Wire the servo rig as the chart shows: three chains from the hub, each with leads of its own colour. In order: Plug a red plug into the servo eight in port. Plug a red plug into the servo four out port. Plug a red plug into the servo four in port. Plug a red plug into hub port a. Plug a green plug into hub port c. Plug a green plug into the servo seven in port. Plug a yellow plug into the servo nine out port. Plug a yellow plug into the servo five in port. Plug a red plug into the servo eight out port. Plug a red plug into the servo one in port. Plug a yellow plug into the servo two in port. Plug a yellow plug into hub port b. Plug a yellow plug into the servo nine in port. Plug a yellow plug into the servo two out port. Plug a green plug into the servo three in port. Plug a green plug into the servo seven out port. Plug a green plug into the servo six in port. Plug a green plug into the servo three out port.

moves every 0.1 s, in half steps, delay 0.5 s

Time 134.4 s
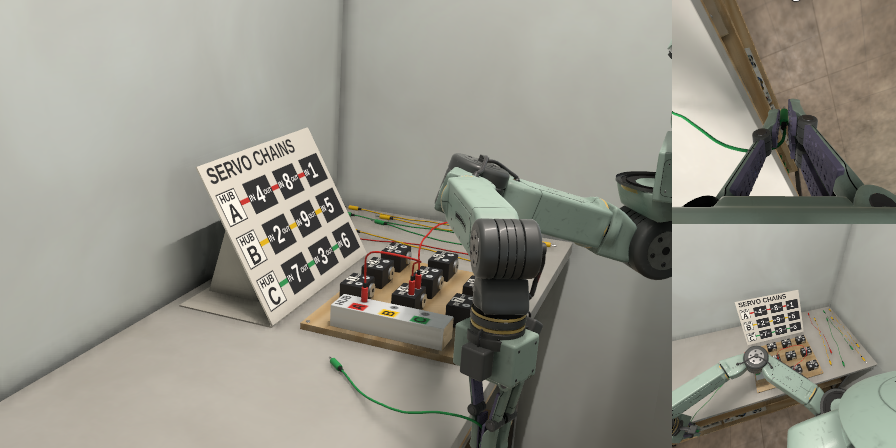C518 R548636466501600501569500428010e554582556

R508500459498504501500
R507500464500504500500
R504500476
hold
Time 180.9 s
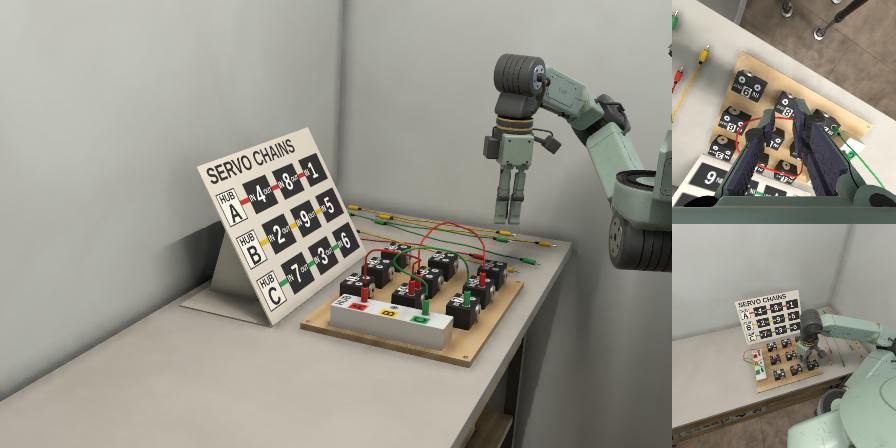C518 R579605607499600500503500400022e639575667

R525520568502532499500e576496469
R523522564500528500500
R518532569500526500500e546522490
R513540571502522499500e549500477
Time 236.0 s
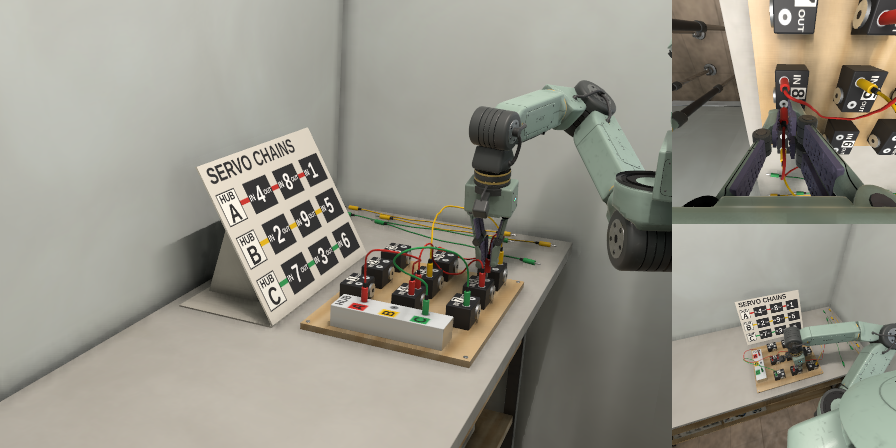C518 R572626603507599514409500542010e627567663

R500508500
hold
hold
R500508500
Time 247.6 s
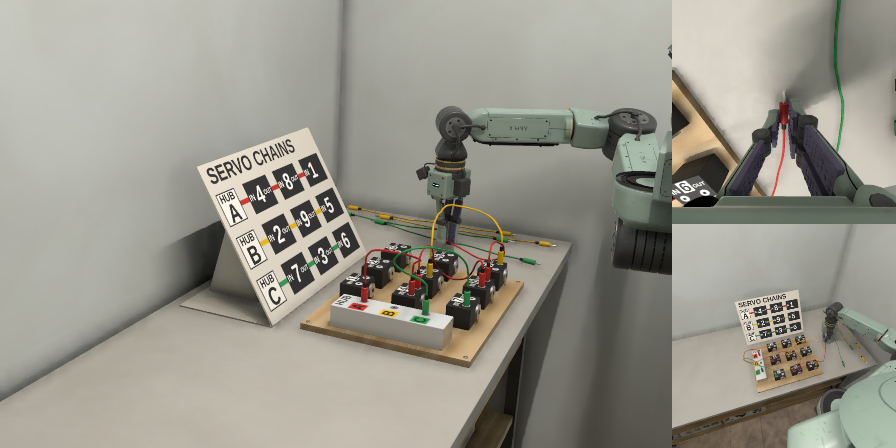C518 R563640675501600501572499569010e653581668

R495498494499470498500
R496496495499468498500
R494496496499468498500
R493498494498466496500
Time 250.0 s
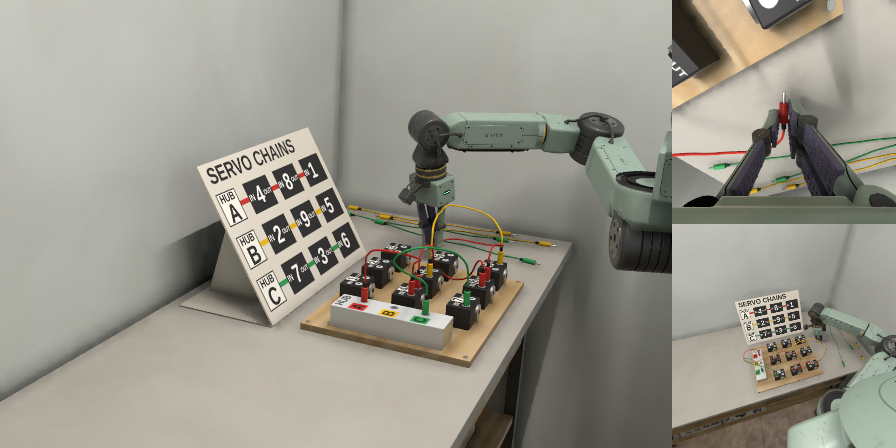C518 R556639666514598516436497577010e637584670

R496504491503478497500
R497504493502480495500
R497504493503482497500
R497506493503482497500
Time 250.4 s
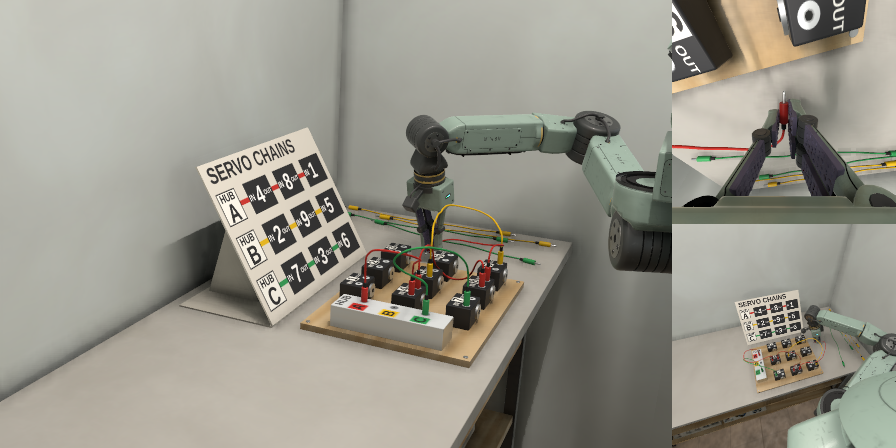C518 R555640663514596523420497560010e634583670

R496514491501488497500
R496520491
R497514495
hold
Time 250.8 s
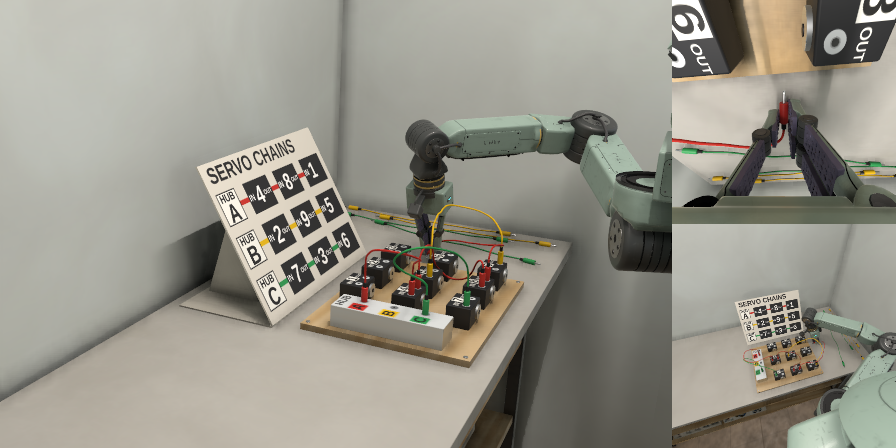C518 R554641661513595527412499547010e633583670

R500500500
hold
hold
R497500495500498500500
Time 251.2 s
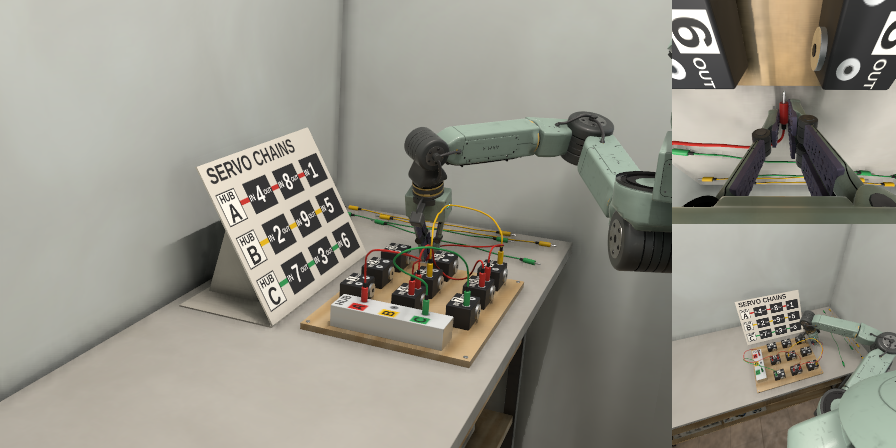C518 R554644660513595528409500542010e632584670

R495500489
R497502488
R498502490
R497500495498500501500
R498498496496500502500
R498496496495500503500
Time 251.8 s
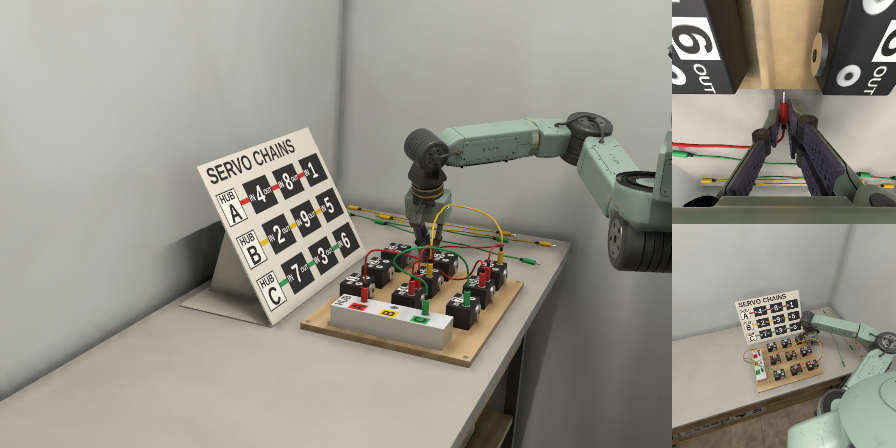C518 R553644659513595528409500541010e631584670

R497492495493500503500
R497490495491500504500
R495490494489500505500
R493490490487498506500
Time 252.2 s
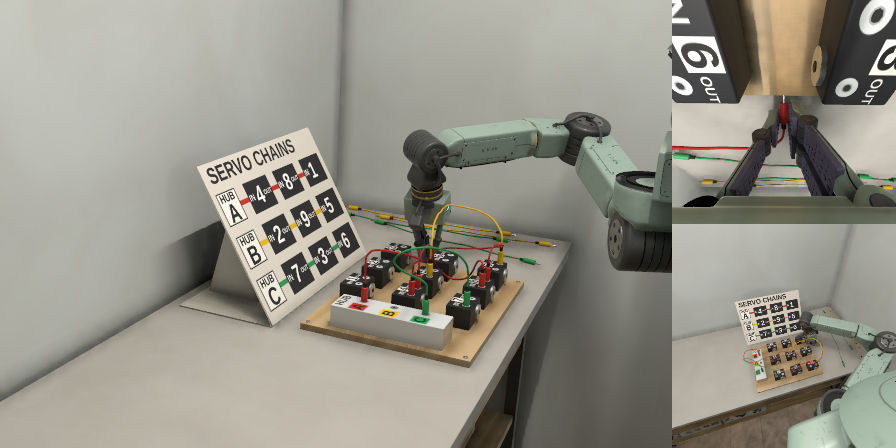C518 R553644658513595528409500542010e630584670

R492488488488498508500
R492490488488500508500
R493490485485500507497
R492492486485500507500
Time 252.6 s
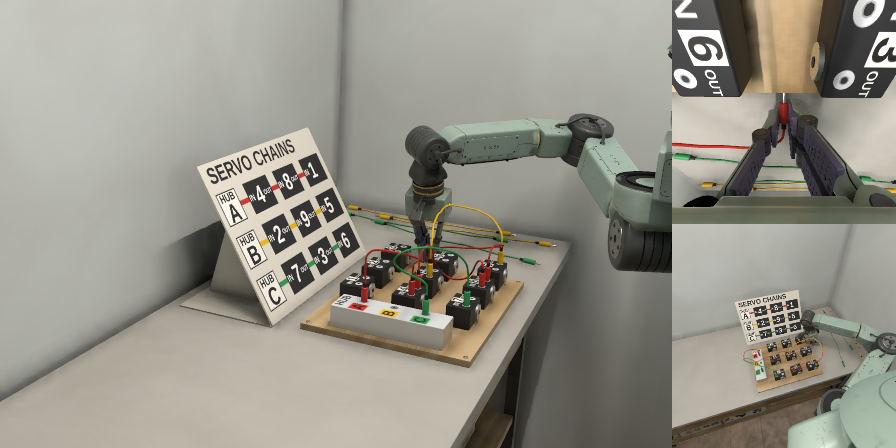C518 R553643658511597524409500542010e632584670

R492494488485500507500
R495494489485500507500
R497496488487500506500
R495498489487500506500
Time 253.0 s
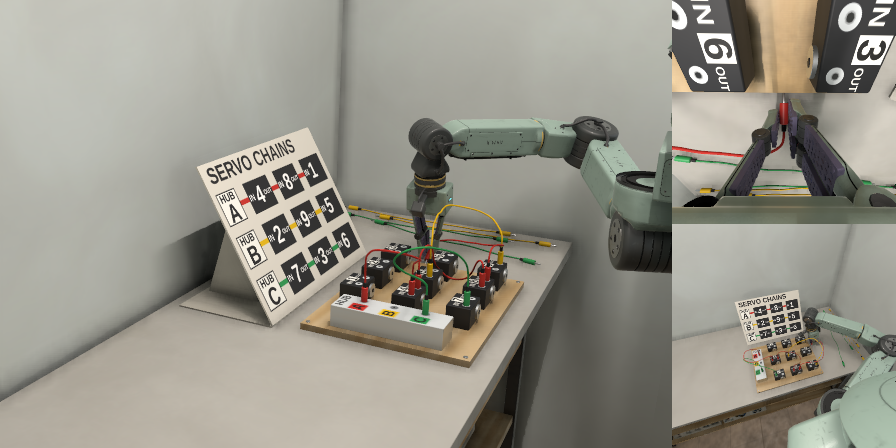C518 R552641657507598517409500542011e634586671

R495500489489498505500
R497504493493498503500
hold
hold
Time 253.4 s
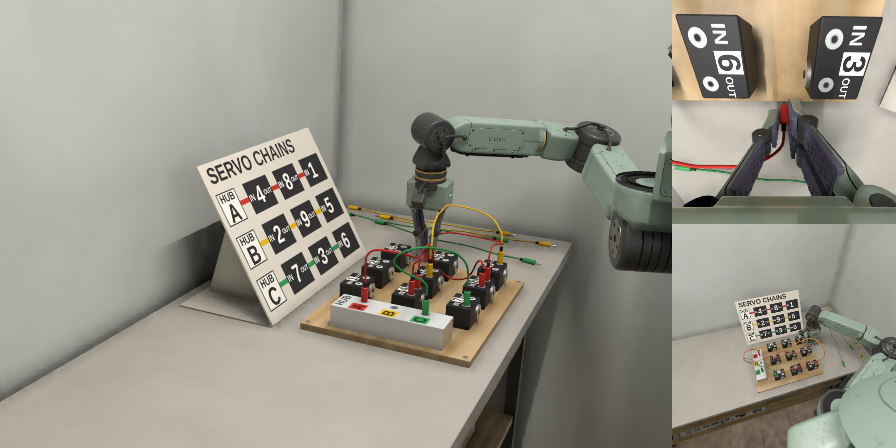C518 R551639654503600507409500542010e636589672

R500502500
R501496502497500499495
R501480502
R501464502
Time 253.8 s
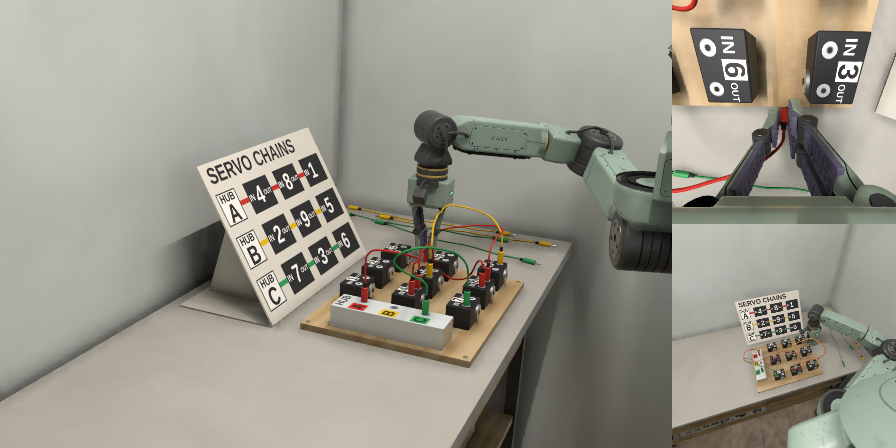C518 R550639653500600501409499541010e638591672

R502458504
R505460506e507466492
R512462517e518454487
R519462527500502500500
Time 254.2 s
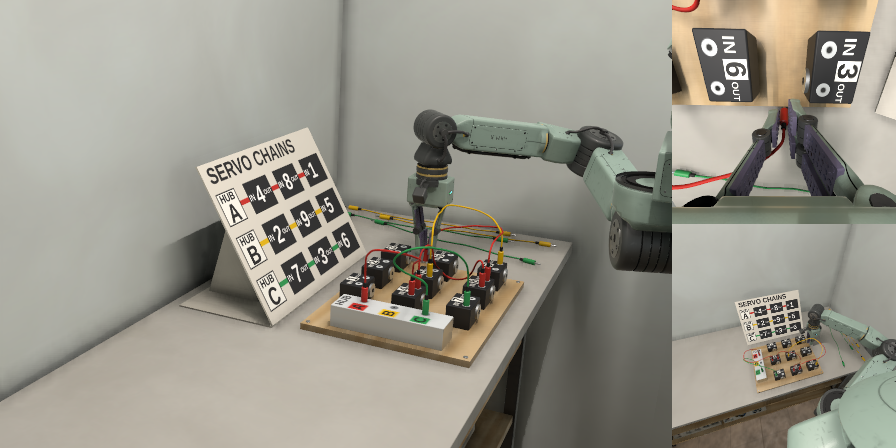C518 R550638653500600500409500541010e638591672

R524460529
R525458526
R523454516499502498500
R521450502499504498500
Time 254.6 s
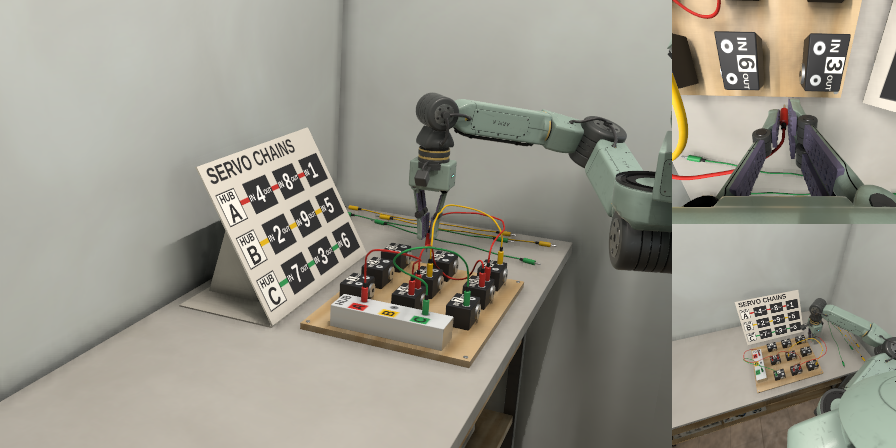C518 R552628655500600500409500541010e639583670

R523440492500506500500
R526434484500506500500
R525430478499506498500
R524432476499506498500
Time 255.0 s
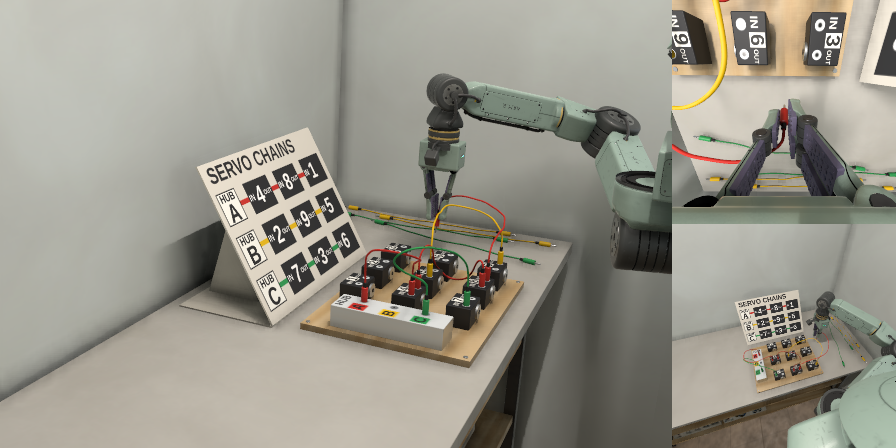C518 R556620660500600500409500542010e644580669

R517440475500508500500
R506454475500510500500e494478492
R491470467499514498500e475490498
R477480451499518498500
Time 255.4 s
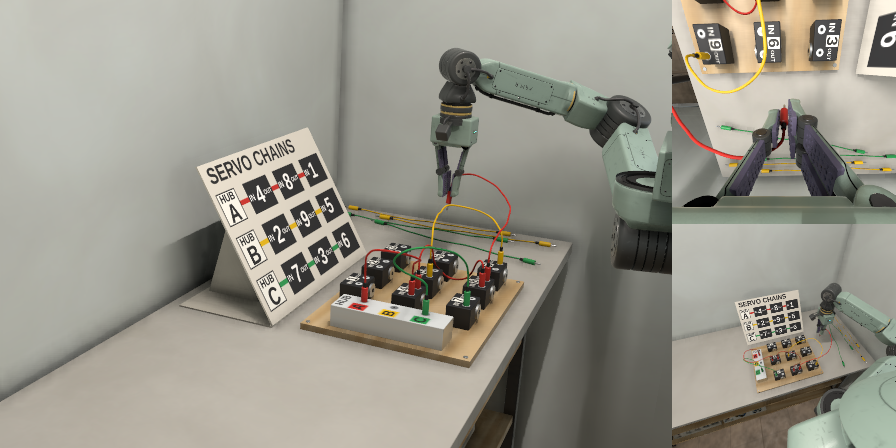C518 R562605657500600499411500546010e647573665

R469484433500520500500
R462484418500520500500e447480494
R459488411500520500500e433490498
R458496414500520500500
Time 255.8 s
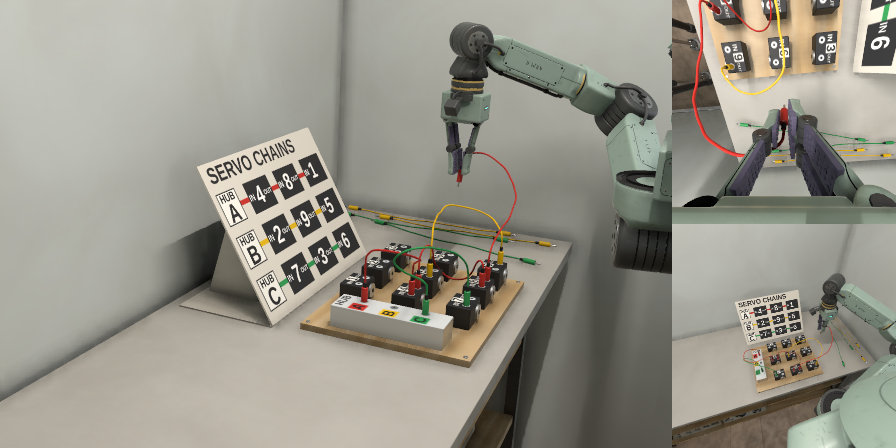C518 R564594652500600500415500552010e648568663

R460500422501520497500e437474478
R458504431505520491500e421486481
R450514444506518489500e409496480
R439520449508516488500e399506476
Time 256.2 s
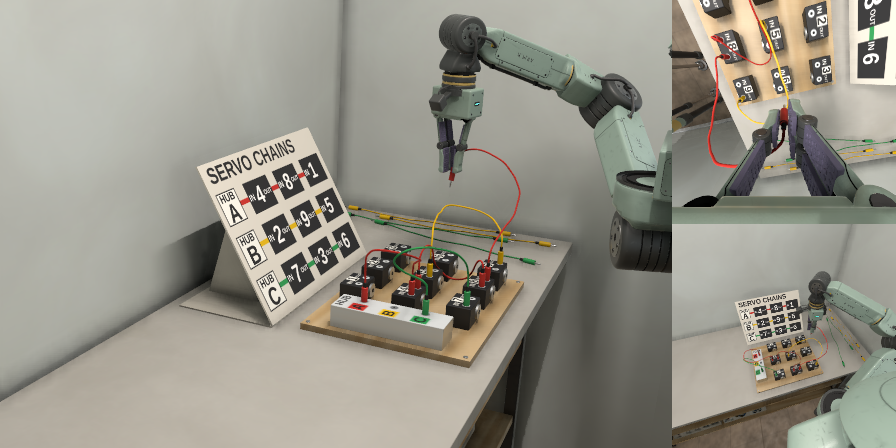C518 R556591634501600500425500566010e635563661

R434524453508516490500
R433528456508516490500
R438530460508516490500
R445532466507514492500
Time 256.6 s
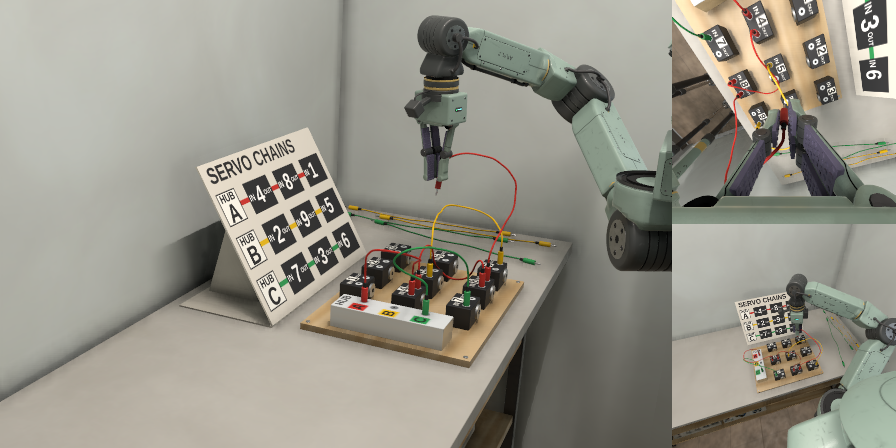C518 R548591620505600502434502575010e623559658

R451532470505510496500
R454532471503506497500
R456534472
R456536472
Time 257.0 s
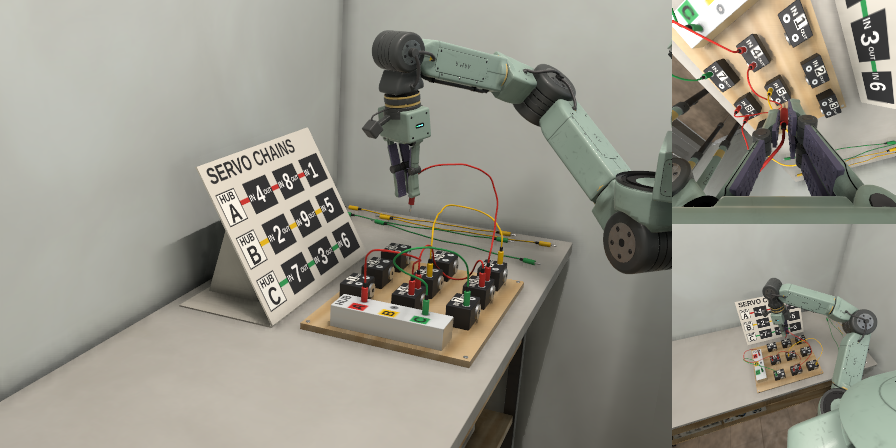C518 R532598608517598508445503584010e598558648

R461538474
R466540478
R474540481
R478540486
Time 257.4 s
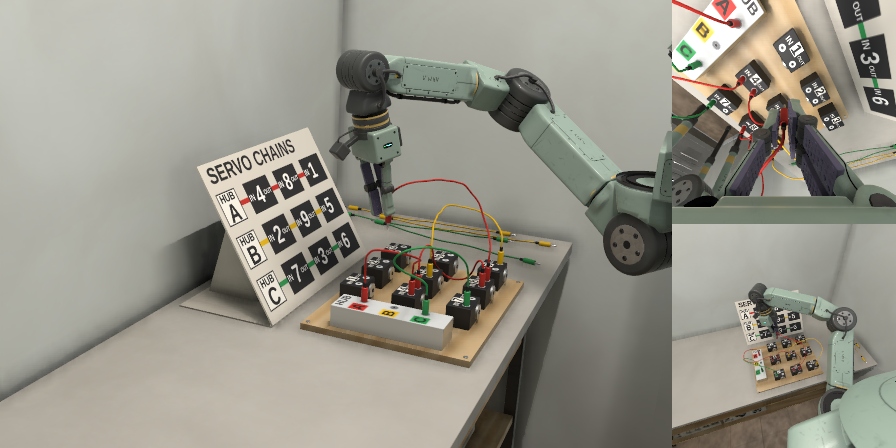C518 R523604602521597509450503587010e588560642

R485538491
R492538493
R497540495
R499538498
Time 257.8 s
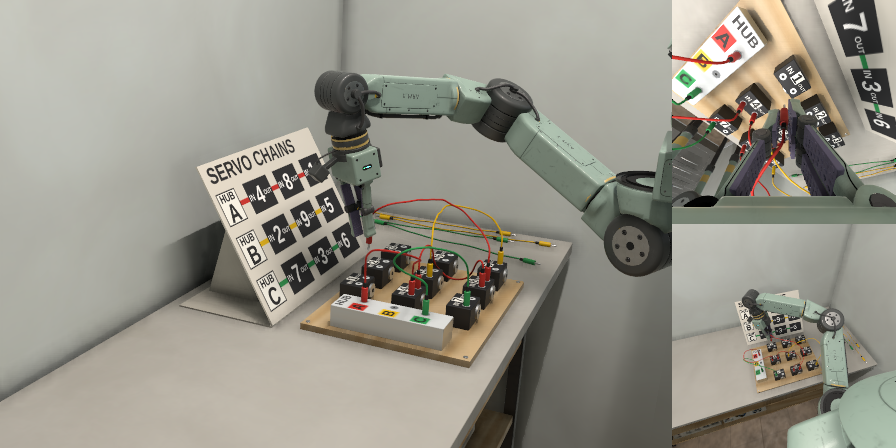C518 R515612597521597509450503587010e579564638

R500524500
R501508502
hold
hold
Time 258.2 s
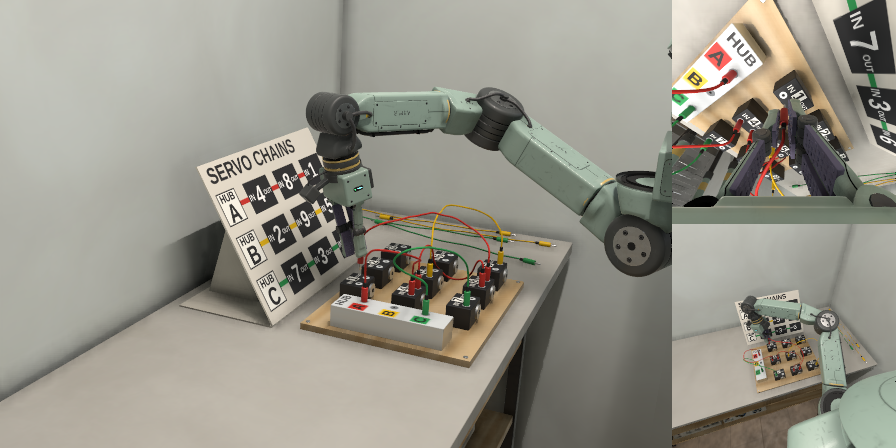C518 R512621595521597509450502587010e575569637

R500500496
R502502495
R502504495
R501504497
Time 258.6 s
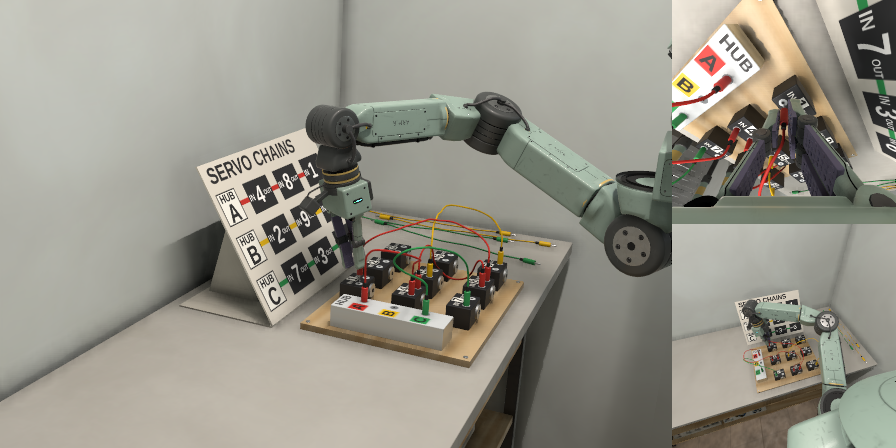C518 R512625595521597509450502587010e575571638

R500504500
R498506501
R498508501
R500508500
